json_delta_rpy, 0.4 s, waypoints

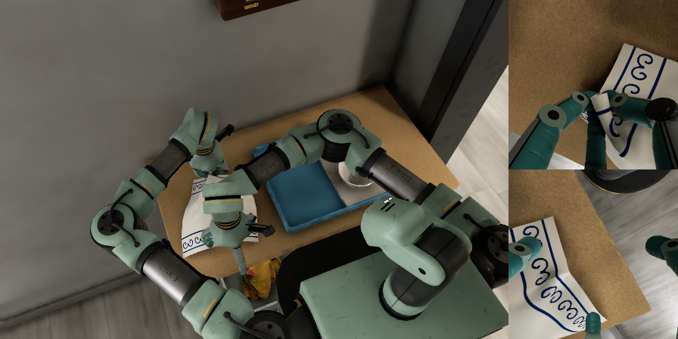R 323 203 62, -3 0 -100, -49 87 2, 110, tips 0 -63 146, 55 31 147, -55 32 147. L 563 197 61, 16 0 -99, -54 -84 -9, 2, tips 0 16 146, 5 2 148, -4 2 148. Base. Camera -74 246 1006, 53 -15 -84, -35 -94 -5

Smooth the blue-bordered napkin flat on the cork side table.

{"right": {"position": {"x": 16.0, "y": 14.3, "z": 11.8}, "rotation": {"roll": -0.1, "pitch": 0.1, "yaw": -7.0}, "grip": 0.69, "thumb": {"thumb_x": 0.0, "thumb_y": 7.3, "thumb_z": 0.0}, "index": {"index_x": -6.4, "index_y": -3.3, "index_z": 0.0}, "middle": {"middle_x": 5.1, "middle_y": -2.7, "middle_z": 0.0}}, "left": {"position": {"x": 0.0, "y": 0.1, "z": 0.0}, "grip": 0.11, "thumb": {"thumb_x": 0.0, "thumb_y": -13.0, "thumb_z": -6.2}, "index": {"index_x": -24.3, "index_y": 9.2, "index_z": -16.4}, "middle": {"middle_x": 22.4, "middle_y": 9.3, "middle_z": -15.5}}}
